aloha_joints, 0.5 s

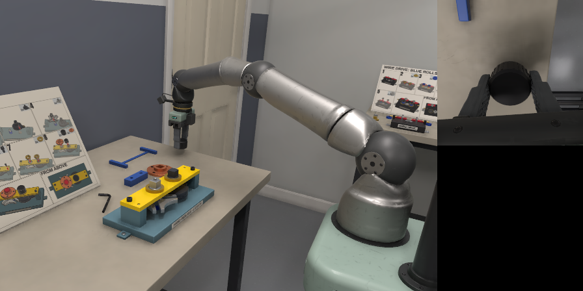R joints 23 69 -4 38 5 73 -29, 701 -297 903, 0 0 -100, 6 -100 0, 46. Torso joints 544. Camera 52 833 1360, 38 -86 -33, -90 -43 8
[0.399, 1.207, -0.077, 0.659, 0.079, 1.275, -0.509, 0.42, 0.544]

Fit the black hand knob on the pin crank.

[0.352, 1.000, -0.081, 0.947, 0.075, 1.202, -0.473, 0.33, 0.544]
